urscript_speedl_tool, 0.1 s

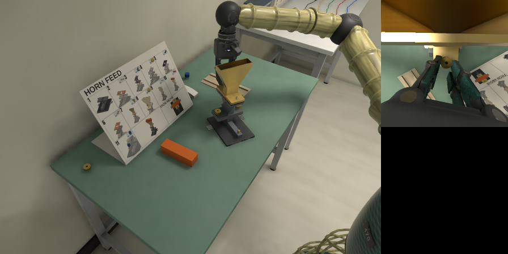R 138 594 874, 2 98 -18, -99 0 -14, 24. Base. Camera 781, 1 70 71, 100 -1 0

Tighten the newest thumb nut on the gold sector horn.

speedl(in_tool([0.000, 0.000, 0.000, 0.00, 0.00, 0.00]), a=5)
rq_move(165)
set_base([0.000, 0.000, 0.00])
